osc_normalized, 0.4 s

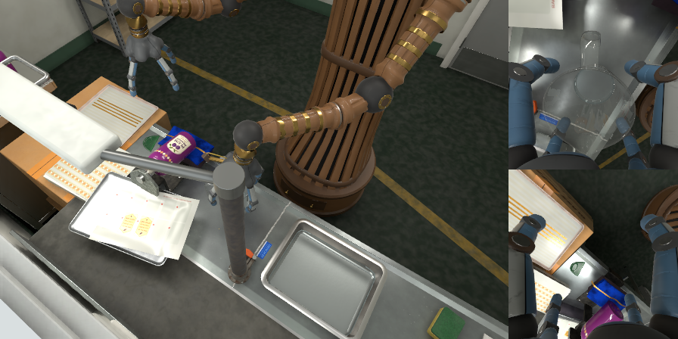R 584 -592 999, 0 0 -100, 0 100 0, 195, tips 0 -110 179, 109 0 179, 0 109 179, -109 0 179. L 769 -84 883, 13 -11 -99, -36 -93 5, 141, tips 0 81 179, 85 -1 179, 0 -80 179, -80 -1 179. Camera 1185 262 1850, -45 -29 -84, -55 83 1

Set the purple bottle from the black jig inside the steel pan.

[0.000, 0.000, 0.000, 0.000, 0.000, 0.000, -1.00, 0.000, 0.000, 0.000, 0.000, 0.000, 0.000, 0.000, 0.000, 0.000, 0.000, 0.000, 0.000, 0.001, -0.005, 0.030, 0.000, 0.000, 0.000, -0.49, 0.000, 0.000, 0.000, -0.027, 0.007, 0.001, 0.000, 0.000, 0.000, 0.000, 0.000, 0.000]
